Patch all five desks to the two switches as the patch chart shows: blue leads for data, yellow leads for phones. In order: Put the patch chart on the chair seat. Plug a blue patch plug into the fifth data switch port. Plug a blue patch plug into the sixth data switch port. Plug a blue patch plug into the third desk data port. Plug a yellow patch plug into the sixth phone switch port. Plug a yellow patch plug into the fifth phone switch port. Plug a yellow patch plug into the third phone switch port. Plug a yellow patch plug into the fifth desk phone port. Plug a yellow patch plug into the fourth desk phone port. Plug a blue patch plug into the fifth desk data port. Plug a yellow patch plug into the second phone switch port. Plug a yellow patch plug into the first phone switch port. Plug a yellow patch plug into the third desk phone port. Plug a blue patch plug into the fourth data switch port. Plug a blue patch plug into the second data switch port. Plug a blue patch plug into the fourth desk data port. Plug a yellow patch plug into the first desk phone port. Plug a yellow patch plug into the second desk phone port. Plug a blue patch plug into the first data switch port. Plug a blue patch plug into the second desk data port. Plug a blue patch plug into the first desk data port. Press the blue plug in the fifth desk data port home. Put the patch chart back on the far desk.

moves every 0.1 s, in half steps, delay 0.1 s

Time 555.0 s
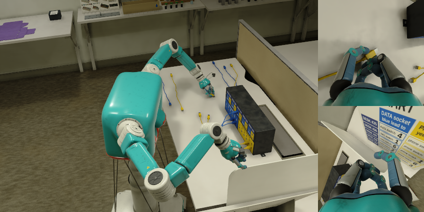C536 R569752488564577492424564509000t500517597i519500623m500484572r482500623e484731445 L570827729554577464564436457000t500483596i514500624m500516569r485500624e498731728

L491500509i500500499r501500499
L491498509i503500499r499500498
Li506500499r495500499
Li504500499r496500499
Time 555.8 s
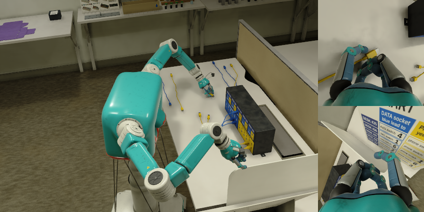C536 R569752488564577492424564509000t500517597i519500623m500484572r482500623e484731445 L569827730553577464564436457000t500483596i517500623m500516569r483500622e498731728

hold
L498498500
hold
hold
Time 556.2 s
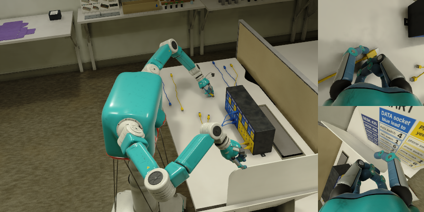C536 R569752488564577492424564509000t500516597i519500623m500484572r482500623e484731445 L569827730554577464564436457000t500483596i516500623m500516569r484500623e498731728

hold
hold
Li490500497r511500496
Li486500493r514500493
Li486500492r514500492
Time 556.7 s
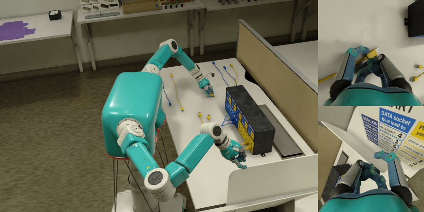C536 R569752488564577492424564509000t500517597i519500623m500484572r482500623e484731445 L569827730553577464564436457000t500483596i514500623m500516569r486500623e498731728

Li486500492r514500492
Li486500492
hold
hold
